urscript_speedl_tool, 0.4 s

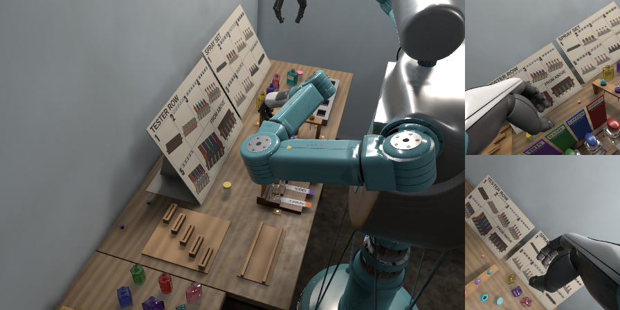R 184 632 1360, 0 100 0, -98 0 19, 36, tips 14 22 125, 24 73 126, 6 72 126. L 128 809 1057, -1 97 24, 93 10 -36, 23, tips 16 -28 125, 24 -66 125, 6 -66 126. Base. Camera 1030, 0 67 74, 100 0 0

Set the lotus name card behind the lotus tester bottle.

speedl(in_tool([0.000, 0.000, 0.000, 0.00, 0.00, 0.00]), a=5) # right
rq_move(160) # right
set_thumb([0.000, 0.000, 0.000]) # right
set_index([0.000, 0.000, 0.000]) # right
set_middle([0.000, 0.000, 0.000]) # right
speedl(in_tool([-0.198, -0.029, -0.045, 0.00, 0.00, 0.00]), a=5) # left
rq_move(193) # left
set_thumb([0.000, 0.000, 0.000]) # left
set_index([0.000, 0.000, 0.000]) # left
set_middle([0.000, 0.000, 0.000]) # left
set_base([0.000, 0.000, 0.000])
